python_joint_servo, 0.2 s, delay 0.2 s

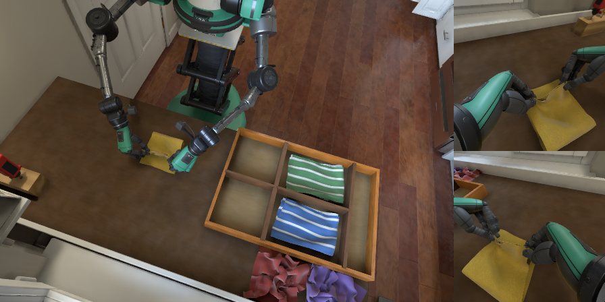R joints 85 28 -92 61 101 -36 31, 667 -43 775, -21 56 -80, 98 11 -17, 0, tips 17 40 125, 21 52 126, 3 50 126, -12 47 122, -28 49 109. L joints 64 23 -49 60 71 -54 25, 668 65 774, -21 -56 -80, -98 12 17, 0, tips 16 -39 124, 22 -49 125, 5 -50 126, -13 -47 122, -28 -49 109. Torso joints 190. Base. Camera 1083 352 1764, -47 -8 -88, -30 95 7
right.servo_j([1.488, 0.484, -1.603, 1.062, 1.759, -0.624, 0.547])
right.gripper.move(0.000)
right.move_thumb(0.017, 0.040, 0.125)
right.move_index(0.021, 0.052, 0.126)
right.move_middle(0.003, 0.050, 0.126)
right.move_ring(-0.012, 0.047, 0.122)
right.move_little(-0.028, 0.049, 0.109)
left.servo_j([1.117, 0.400, -0.859, 1.051, 1.242, -0.950, 0.442])
left.gripper.move(0.000)
left.move_thumb(0.016, -0.039, 0.124)
left.move_index(0.022, -0.049, 0.125)
left.move_middle(0.005, -0.050, 0.126)
left.move_ring(-0.013, -0.047, 0.122)
left.move_little(-0.028, -0.049, 0.109)
torso.move(0.190)
base.move(0.000, 0.000, 0.000)

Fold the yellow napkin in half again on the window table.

right.servo_j([1.462, 0.435, -1.573, 0.963, 1.798, -0.652, 0.473])
right.move_thumb(0.019, 0.070, 0.110)
right.move_index(0.019, 0.031, 0.117)
right.move_middle(0.004, 0.040, 0.121)
left.servo_j([1.135, 0.361, -0.855, 0.961, 1.259, -0.948, 0.389])
left.move_thumb(0.019, -0.068, 0.111)
left.move_index(0.019, -0.032, 0.118)
left.move_middle(0.005, -0.042, 0.121)
left.move_ring(-0.012, -0.048, 0.122)
left.move_little(-0.027, -0.050, 0.109)
